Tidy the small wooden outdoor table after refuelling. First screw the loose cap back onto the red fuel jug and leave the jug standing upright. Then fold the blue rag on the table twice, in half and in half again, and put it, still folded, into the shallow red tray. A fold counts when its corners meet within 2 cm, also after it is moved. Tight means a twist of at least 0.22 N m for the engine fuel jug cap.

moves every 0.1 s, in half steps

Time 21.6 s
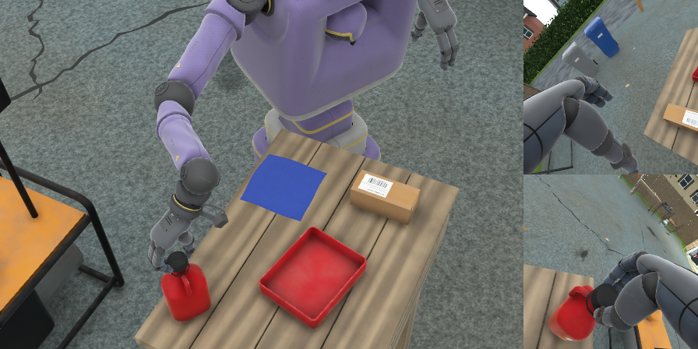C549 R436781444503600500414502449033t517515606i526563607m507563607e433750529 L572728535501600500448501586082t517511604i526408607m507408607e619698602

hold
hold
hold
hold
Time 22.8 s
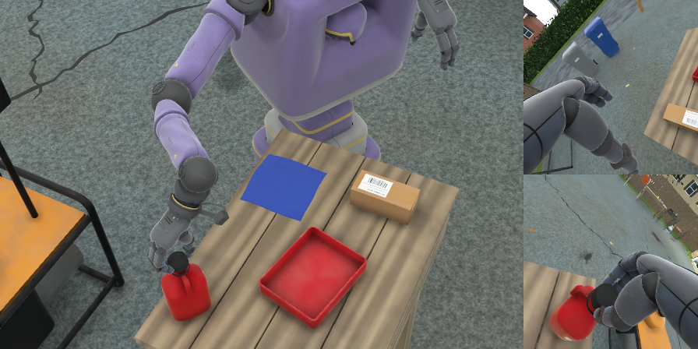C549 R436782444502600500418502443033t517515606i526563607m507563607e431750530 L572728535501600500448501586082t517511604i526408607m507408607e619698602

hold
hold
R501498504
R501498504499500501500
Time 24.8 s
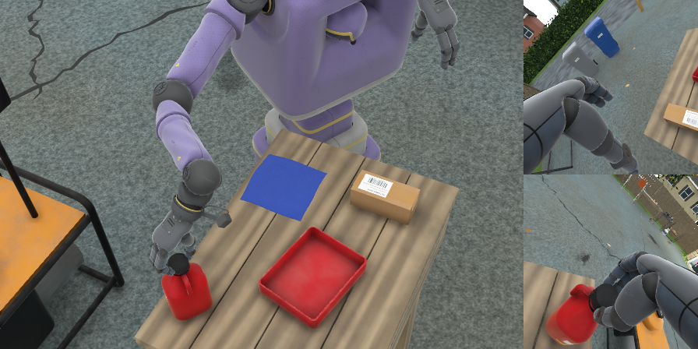C549 R436784444500600499418499443032t517515606i526563606m507563606e432751530 L573728535500600500448501586082t517511604i526408607m507408607e619698602

R499514501503550500500
R499514501503574500500 L500498500
R500514503501580499500t503529492i500482494m500491498
R507508499500576500500
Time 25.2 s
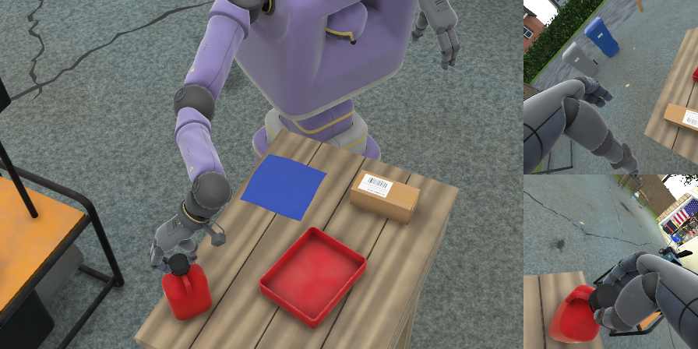C549 R436784444501600499401501486032t516514605i526562606m507562606e447749523 L573728535500600500448501586082t517511604i526408607m507408607e619699602

R501512504501550501500
R498512507501522501500
hold
R494512508503502500500
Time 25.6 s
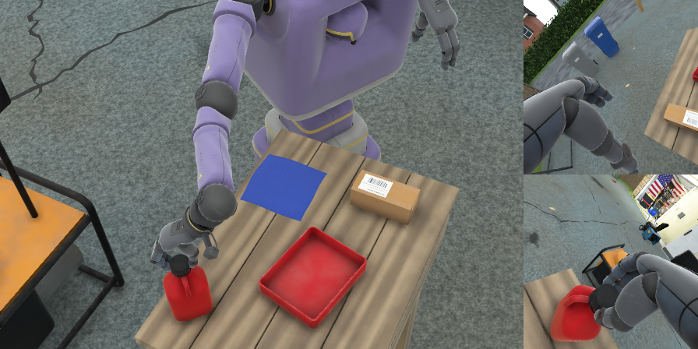C549 R437784443500600499400500509032t515514605i526562606m507562606e458743519 L573728535500600500448501586082t517511604i526408607m507408607e619698602

hold
hold
R500502506t503524495i500486496m500493499
R501494504t501509499i500495499m500497500
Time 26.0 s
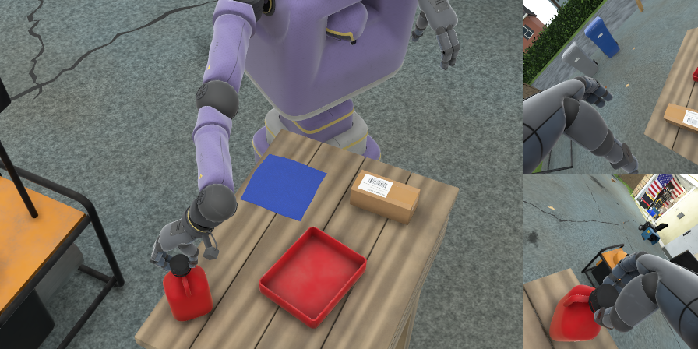C549 R437784444500600500400500509033t516514605i526562606m507562606e458743518 L573728535500600500448501585082t517511604i526408607m507408607e619698602

R501490504t500499500i500501500m500501500
R505486506t500497500i500503500m500503500
R504486507t500496500i500505500m500505500
R502488506499498499500t501490499i500512499m500512499
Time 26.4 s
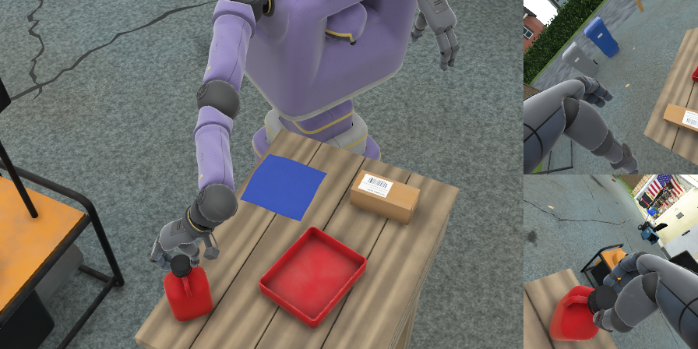C549 R437783443500600501400500509039t515511606i526566607m507566607e459742518 L572728535501600500448501586082t517511604i526408607m507408607e619698602

R500494506500484500500t501492500i500510500m500512500
R500498506500470500500t501495500m500507500
R498498507500464500500t501500500
R502496506500464500500
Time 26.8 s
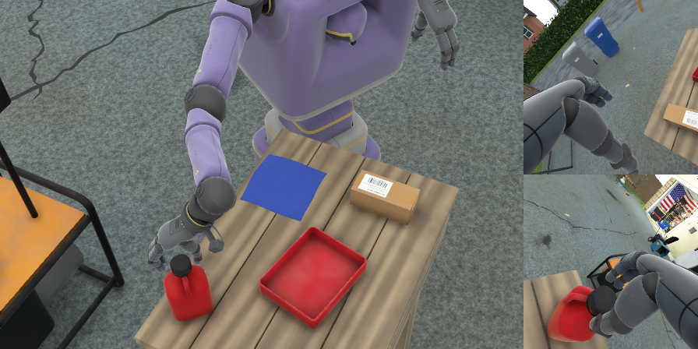C549 R437782443500600501400500491056t516504606i526576607m507576607e450748521 L572728535501600500448501586082t517511604i526408607m507408607e619698602

R502496506500464500500
R501496504499454499500
R500496503499430499500e427510535
R498496504500408500500
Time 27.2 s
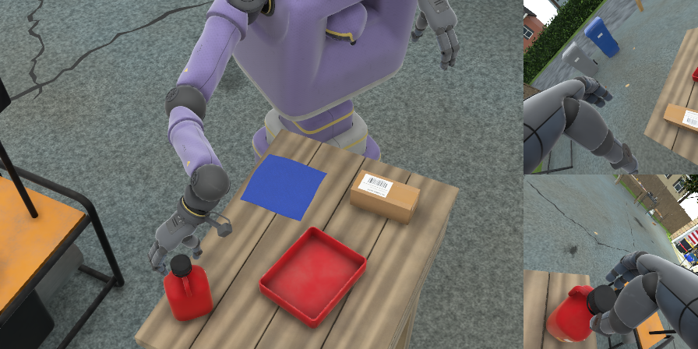C549 R437782443500600500411500453055t517505605i526576607m507576607e437751527 L572728535500600500448501586082t517511604i526408607m507408607e619698602

R500496506500398500500
R501496504500396500500
R501496501499404499500e447474534
R501496501499412499500
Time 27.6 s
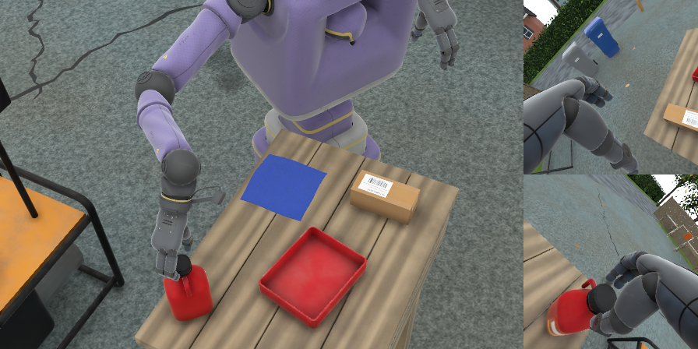C549 R437782444499600501468500405055t517505605i526576607m507576607e421747537 L572728535501600500448501586082t517511604i526408607m507408607e619698602

R500496503499420499500
R497496503499428499500
R497496503499430501500
R501496504499432501500
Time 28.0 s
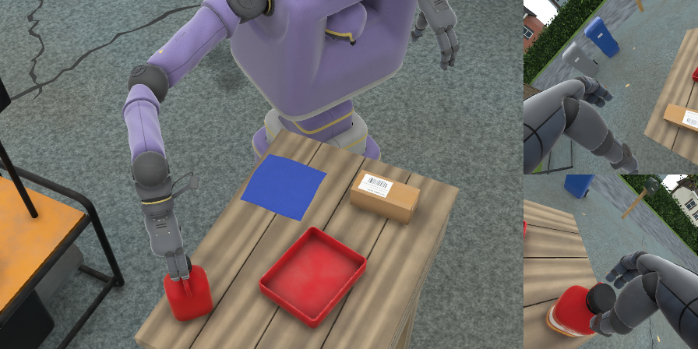C549 R437782444500600500524500403055t517505605i526576607m507576607e419746538 L572728535501600500448501586082t517511604i526408607m507408607e619698602

R503496503500434500500
R500498503501436501500
R501498504499440501500
R502496506499462501500
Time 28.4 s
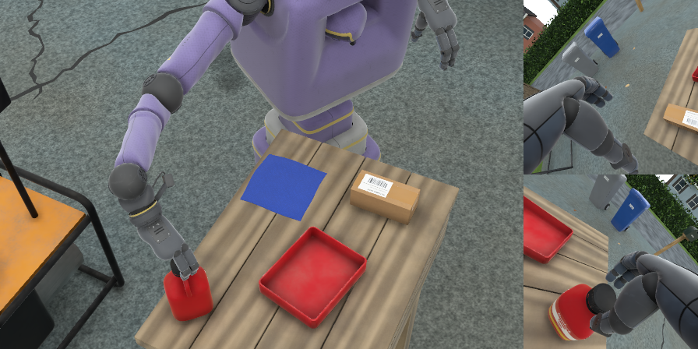C549 R437782443500600500566500425055t517505605i526576607m507576607e428746531 L572728535501600500448501586082t517511604i526408607m507408607e619698602

R502496506
hold
hold
R503496503t500506500i500495500m500495500
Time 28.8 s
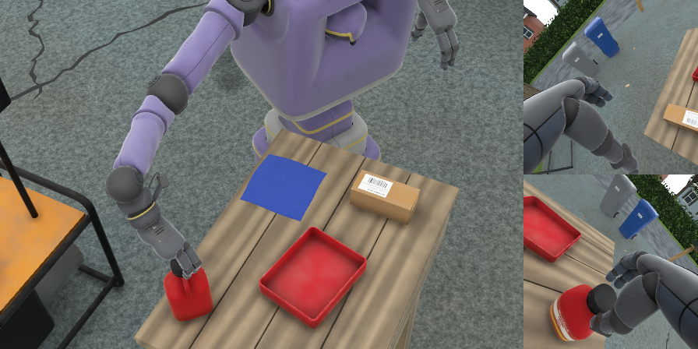C549 R437782443500600500570500429055t517505605i526576607m507576607e430745530 L572728535501600500448501586082t517511604i526408607m507408607e619698602

R506496500
Rt500506500i500495500m500495500
Rt500505500i500495500m500495500
Rt500504500i500495500m500495500
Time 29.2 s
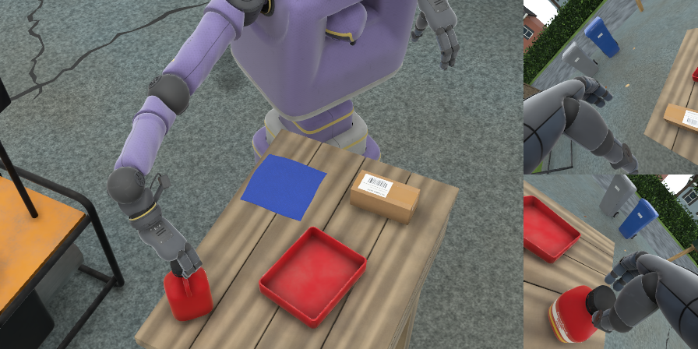C549 R438782443499600500570500429043t517511605i526569607m507569607e431745529 L572728535501600500448501585082t517511604i526408607m507408607e619698602

Rt500499500i500495500m500495500
Ri500495500m500495500
Ri500495500m500495500
Ri500495500m500495500
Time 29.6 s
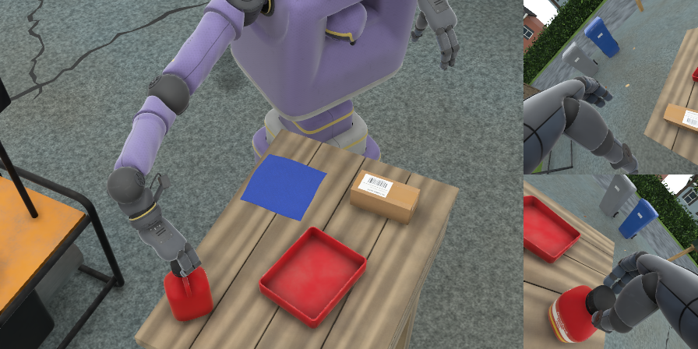C549 R438782443499600500570500429038t517510605i526564607m507564607e431745529 L572728535501600500448501586082t517511604i526408607m507408607e619698602

Ri500500499m500494500
Ri500501500m500494500
hold
hold
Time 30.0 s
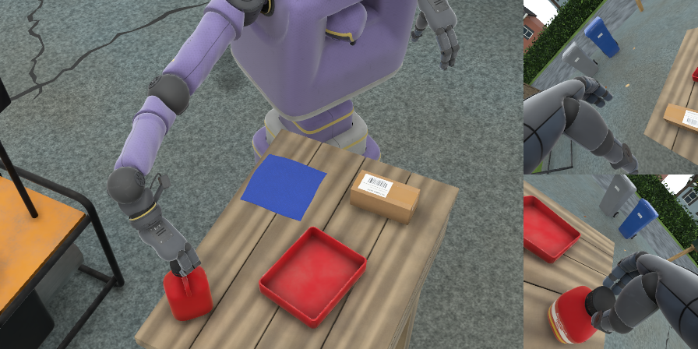C549 R438782443499600500570500429038t517509605i526562607m507562607e431745529 L572728535501600500448501586082t517511604i526408607m507408607e619698602

Rm500494499
hold
R501498507
hold
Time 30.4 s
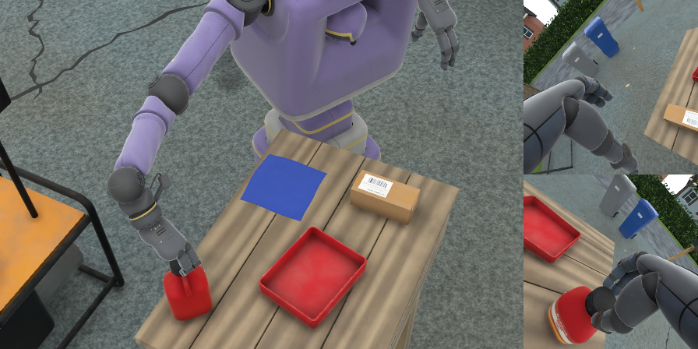C549 R438782443499600500570500429038t517509605i526562607m507562607e431746529 L572728535501600500448501586082t517511604i526408607m507408607e619698602

R500496506t500508500i500495499m500497499
Rt501519498i500489496m500493498
Rt502528495i500482494m500490497
Rt502529494i500481493m500489497
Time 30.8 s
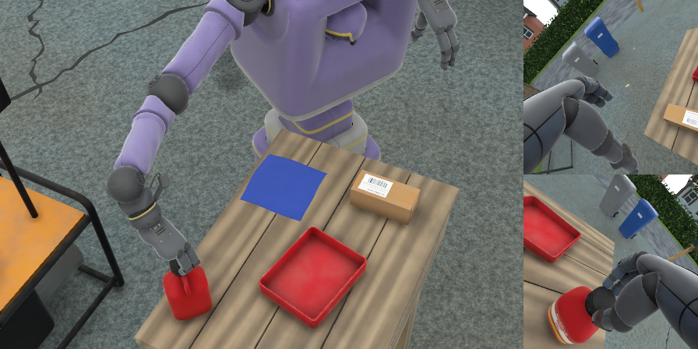C549 R438782443499600500570500428033t517512606i526560606m507560606e431745529 L572728535501600500448501586082t517511604i526408607m507408607e619698602

R501498504t502529493i500480492m500488496
R501506504t502526494i500482493m500490497
R501518504500498500500t502520495i500487495
R501524504t502521495i500486495m500493498
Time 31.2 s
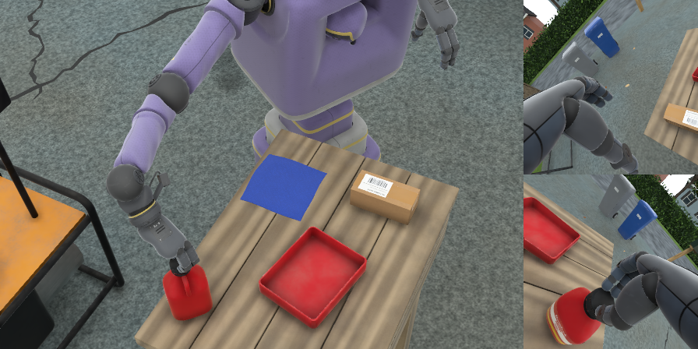C549 R438781443500600499570499429022t517518605i526556606m507556606e431745529 L573728535500600500448501586082t517511604i526408607m507408607e619698602

R501528504
R500532503t502522494i500485494m500492498
R500534503503504500500t502523493i500484493
R498536504504534502500
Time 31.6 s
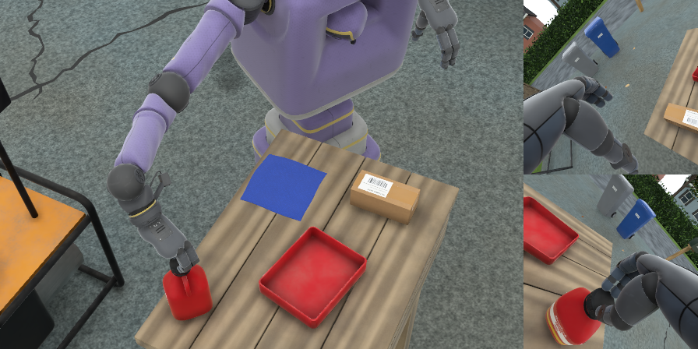C549 R438781443500600499566499425022t516518605i526556606m507556606e431745529 L573728535500600499448501586082t517511604i526408607m507408607e619699602

R497536503503564500500
R497536505503576500500
R500536506503578500500
R502538506504580499500
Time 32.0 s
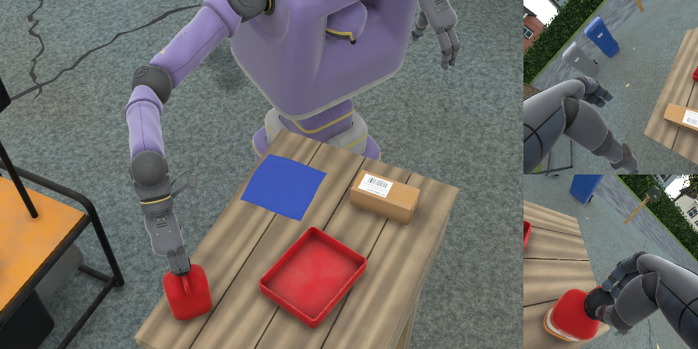C549 R437781443499600499516499401022t516518605i526556606m507556606e420747538 L573728535500600500448501585082t517511604i526408607m507408607e619699602

R502538506504580499500
R504540504504580499500
R505540506504582499500
R505542506504582499500
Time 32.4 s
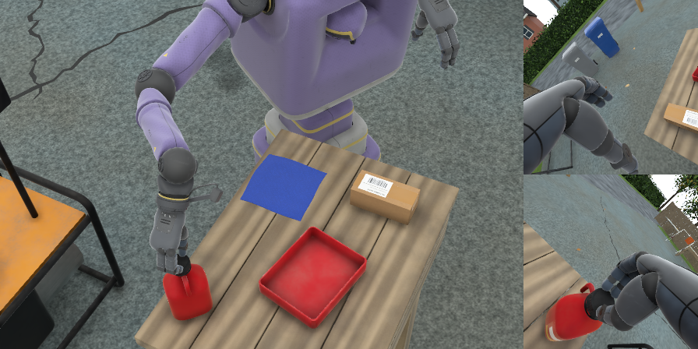C549 R437781443500600499456499410022t515518605i526556606m507556606e422749536 L573728535500600499448501586082t517511604i526408607m507408607e619699602

R507542505504580499500
R507540505506580500500
R508540503504582499500
R510540505504582499500
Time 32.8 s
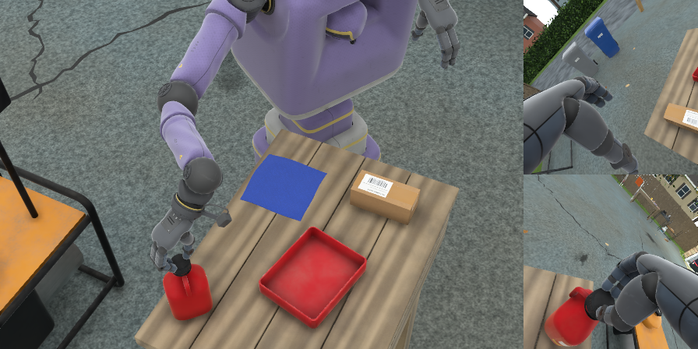C549 R436781443500600499412499452022t515518605i526556605m507556605e435752529 L573728535500600499448501586082t517511604i526408607m507408607e619699602

R511538503504570499500
R511538503504550499500
R510536502503538497500
R511536501503534497500
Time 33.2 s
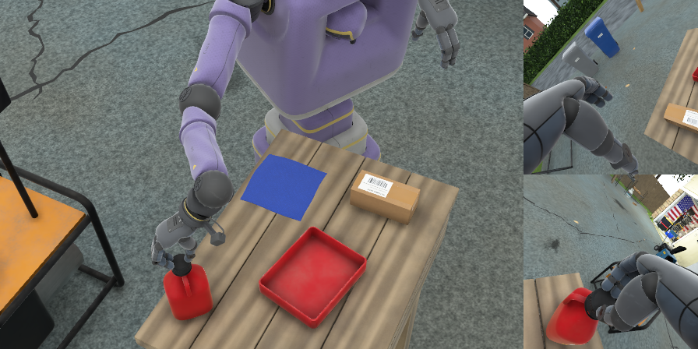C549 R436781444499600499401499488022t515518605i526556605m507556605e448749522 L573728535500600499448501585082t517511604i526408607m507408607e619699602

R511536501503534497500
R511536501503534497500
R510534499503526497500
hold
